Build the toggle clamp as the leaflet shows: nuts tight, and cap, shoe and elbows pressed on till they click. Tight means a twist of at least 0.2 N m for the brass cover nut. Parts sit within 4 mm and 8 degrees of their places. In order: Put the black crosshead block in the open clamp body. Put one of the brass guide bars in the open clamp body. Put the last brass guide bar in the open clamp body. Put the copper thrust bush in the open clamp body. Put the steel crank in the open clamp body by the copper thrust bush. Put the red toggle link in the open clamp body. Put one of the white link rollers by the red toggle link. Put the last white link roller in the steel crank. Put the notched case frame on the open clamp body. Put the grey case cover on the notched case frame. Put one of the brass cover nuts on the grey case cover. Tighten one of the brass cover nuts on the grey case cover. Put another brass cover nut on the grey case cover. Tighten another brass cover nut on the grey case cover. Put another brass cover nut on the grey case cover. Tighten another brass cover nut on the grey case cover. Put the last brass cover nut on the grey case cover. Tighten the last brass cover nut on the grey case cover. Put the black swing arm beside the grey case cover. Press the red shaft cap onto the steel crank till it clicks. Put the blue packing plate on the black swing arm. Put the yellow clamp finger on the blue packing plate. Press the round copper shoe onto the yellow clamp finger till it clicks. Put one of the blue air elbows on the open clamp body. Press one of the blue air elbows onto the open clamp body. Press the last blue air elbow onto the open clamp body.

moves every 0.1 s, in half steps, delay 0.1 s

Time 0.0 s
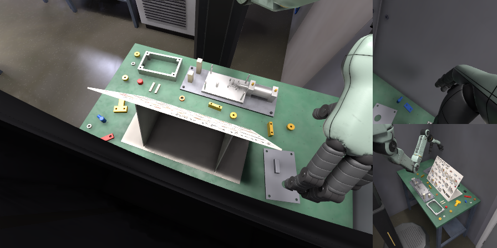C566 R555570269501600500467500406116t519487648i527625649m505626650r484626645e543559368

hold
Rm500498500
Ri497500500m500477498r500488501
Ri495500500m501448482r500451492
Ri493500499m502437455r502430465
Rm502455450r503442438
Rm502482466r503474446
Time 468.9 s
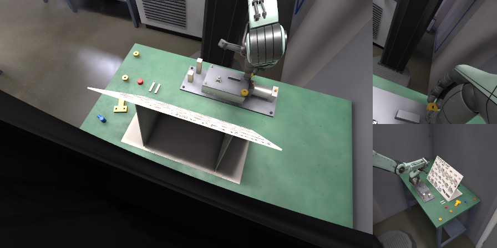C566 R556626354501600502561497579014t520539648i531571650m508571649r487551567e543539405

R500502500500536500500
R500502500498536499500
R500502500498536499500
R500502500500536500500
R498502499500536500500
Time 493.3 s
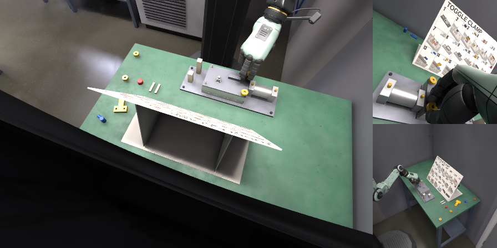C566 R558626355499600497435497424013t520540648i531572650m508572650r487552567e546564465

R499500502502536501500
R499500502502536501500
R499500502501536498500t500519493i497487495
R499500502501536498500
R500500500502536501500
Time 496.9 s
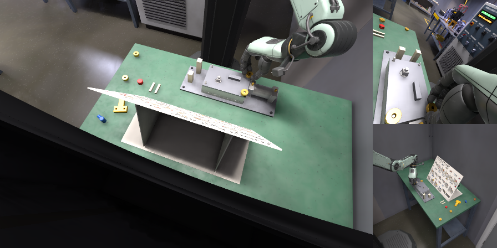C566 R557626354498600502450497586017t519536649i531572650m507571649r487552567e559539407

Rt500500499i499501500m500501500
Rt500498500i500503500m500503500
Rm500503500
Ri500502500
Rm500503500r500499503
Rt500501500i500501500r500499506
Rt501501500i500501500r500499506
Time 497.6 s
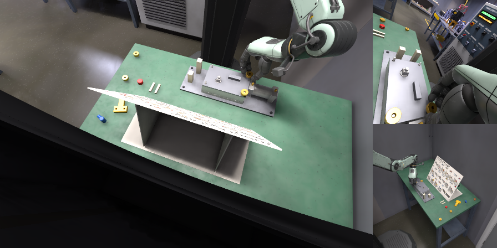C566 R557626354498600502449497586023t519534649i531576650m508575649r487552567e559539407

Ri500501500r500499507
R500498500500498500500i500501500m501501500r500499506
R500496500500484500500r500498505
R502494501500468500500
R502492501500462500500
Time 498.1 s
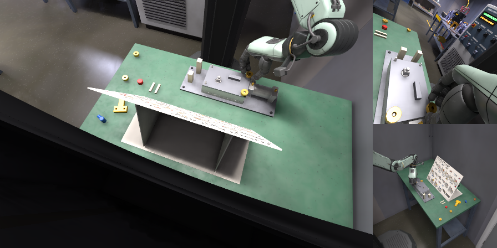C566 R557626353498600502445497583024t519535649i531577650m508578649r487549578e560540408

R502492501499462502500
R499496502499464502500
R499500502500464500500
R500502500500462500500
R502502501499462502500
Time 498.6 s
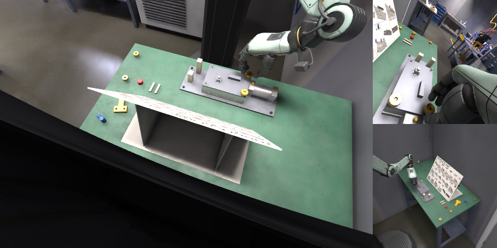C566 R557624354498600502421497561024t519535649i531577650m509578649r487548579e561547419

R502500501499462502500
R500500500500464500500
R499500502500464500500
R502500501498462499500
R502500501498462499500
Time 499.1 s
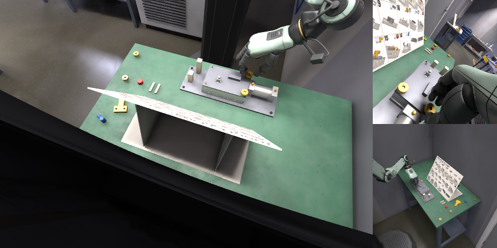C566 R558624354497600501403497525024t519535649i531577650m509578649r487548579e560553430

R499500502499464502500
R499500502499464502500
R502500501498462499500
R502502501498462499500
R499502502499464502500
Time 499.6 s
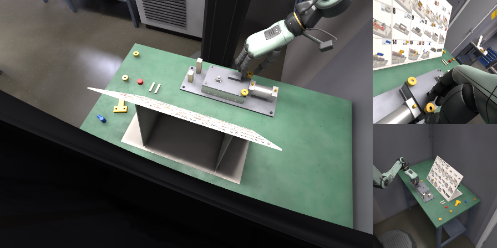C566 R558624354497600500400497492024t519535649i531577650m509578649r487548579e556559442

R499500502499464502500
R499500502500462500500
R499500502498462499500
R499500502498464499500
R499500502500464500500
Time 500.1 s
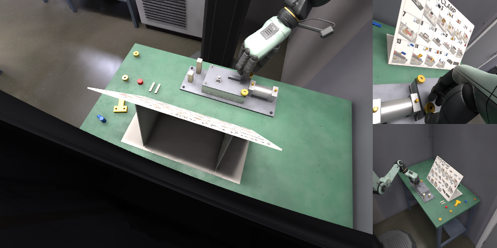C566 R558624355497600499410497457024t519535649i531577650m509578649r487548579e552562453

R500502500500462500500
R500500500498462499500
R499500502498464499500
R499500502498464499500
R500500500498464499500
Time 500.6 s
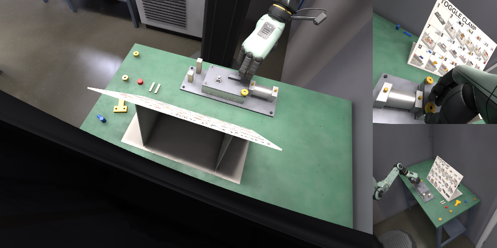C566 R558624355498600498434497425024t519535649i531577650m509578649r487548579e547564463

R500500500500464500500
R497500500500462500500
R499500502498462499500
R499500502498464499500
R499500502500464500500
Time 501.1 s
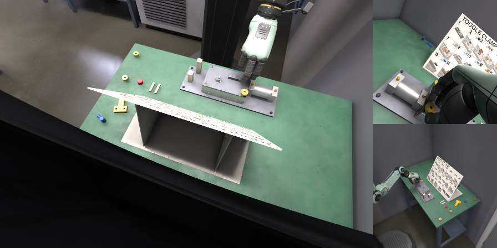C566 R558624356499600497465497406024t519535649i531577650m509578649r487548579e545564470

R498500499500462500500
R498500499498462499500
R498500499498464499500
R499500502500464500500
R499500502500462500500
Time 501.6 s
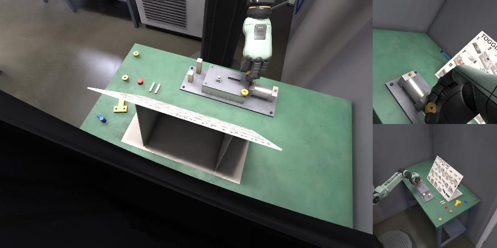C566 R558624356500600497500497400024t519535649i531577650m509578649r487548579e544564473

R500500500500462500500
R498500499500462500500
R498500499501464498500
R498500499501464498500
R500500500500462500500
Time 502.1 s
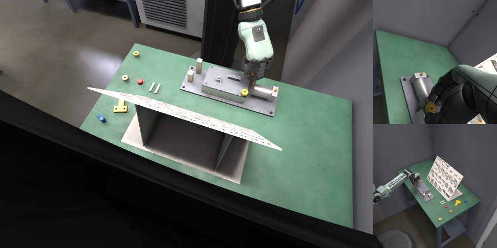C566 R557624356501600497536497407024t519535649i531577650m509578649r487548579e544564469

R500500500500462500500
R498500499500462500500
R498500499500462500500
R498500499503464500500
R498500499503464500500
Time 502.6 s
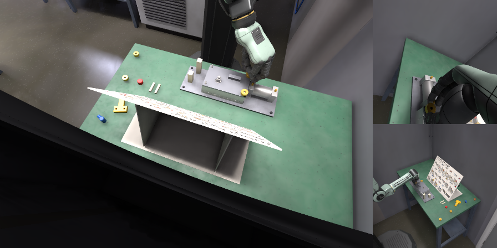C566 R557624356502600497567497426024t519535649i531577650m509578649r487548579e542563461

R498500499500462500500
R500500500500462500500
R500498500500464500500
R500500500503464500500
R500500500503462500500
